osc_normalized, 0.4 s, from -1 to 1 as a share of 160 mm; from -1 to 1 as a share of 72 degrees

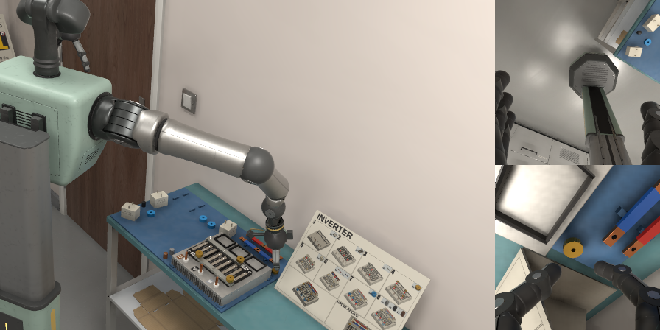R 381 -647 65, 14 -18 -97, 96 27 9, 33, tips 0 -26 145, 23 103 129, 0 25 146, -23 98 133. L 437 209 547, 0 0 -100, 0 -100 0, 126, tips 0 76 145, 23 -74 147, 0 -74 147, -23 -74 147. Base. Camera -1084 -878 1239, 84 22 -49, 33 -93 14

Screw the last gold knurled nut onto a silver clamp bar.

[-0.004, 0.013, -0.144, 0.000, 0.000, 0.000, 0.48, 0.000, 0.000, 0.000, 0.000, 0.000, 0.000, 0.000, 0.000, 0.000, 0.000, 0.000, 0.000, 0.000, 0.000, 0.000, 0.000, 0.000, 0.000, -1.00, 0.000, 0.000, 0.000, 0.000, 0.000, 0.000, 0.000, 0.000, 0.000, 0.000, 0.000, 0.000, 0.000, 0.000, 0.000]
